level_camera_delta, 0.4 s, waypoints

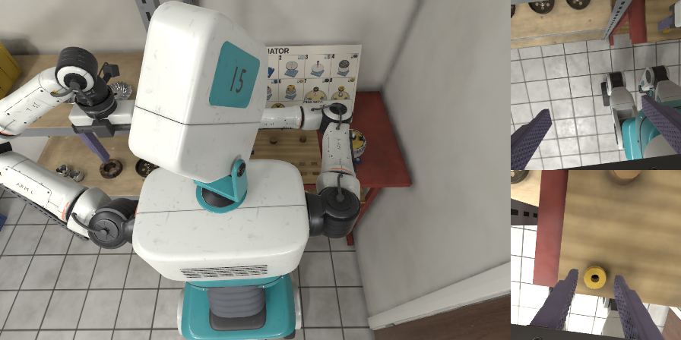R -86 860 571, 0 100 0, 100 0 2, 51. L -326 581 433, 0 100 0, 100 0 4, 128. Base. Camera 912, -2 83 55, 100 2 0

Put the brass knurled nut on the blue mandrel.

R500524497500500500500 B500500500
